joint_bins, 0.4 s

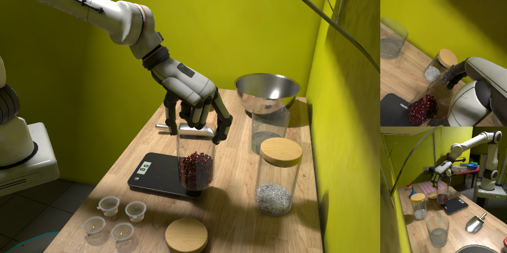R joints 47 6 102 -9 40 -13, 500 -431 207, 0 -1 -100, 71 -71 1, 91, tips 21 13 177, 34 125 178, 9 124 178, -14 61 79, -31 59 72. Torso joints 530. Camera 166 -1002 608, 42 75 -51, 87 -49 -1

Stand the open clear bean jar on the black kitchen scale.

117 108 152 118 124 147 142 128 128 128 128 128 128 128 128 128 128 128 128 128 128 128 128
